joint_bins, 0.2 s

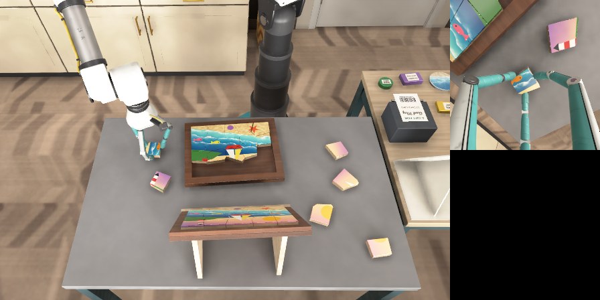R joints 71 120 -115 110 -96 48 -91, 123 -565 844, 0 0 -100, -14 -99 0, 43, tips 0 -28 199, 22 13 199, -26 15 199. Torso joints 448. Base. Camera 767 -687 1734, -48 29 -83, 53 85 -2

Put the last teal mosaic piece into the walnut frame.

125 132 140 135 129 139 125 41 128 128 128 128 128 128 128 128 128 127 128 128 128
